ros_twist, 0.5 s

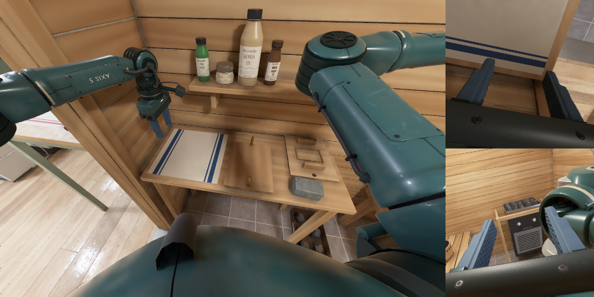R 127 -420 469, -80 60 3, 60 79 7, 61. L 567 95 180, 0 0 -100, -92 39 0, 60. Base. Head -12 46. Camera 108 -17 516, 68 -15 -72, -21 -98 0

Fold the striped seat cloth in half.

right_twist: {linear: {x: 0.012, y: 0.008, z: -0.007}, angular: {x: 0.01, y: -0.06, z: -0.07}}
right_gripper: {position: 0.061}
left_twist: {linear: {x: 0.000, y: 0.000, z: 0.000}, angular: {x: 0.00, y: 0.00, z: 0.00}}
left_gripper: {position: 0.060}
cmd_vel: {linear: {x: 0.000, y: 0.000}, angular: {z: 0.000}}
head: {pan: 0.00, tilt: 0.00}
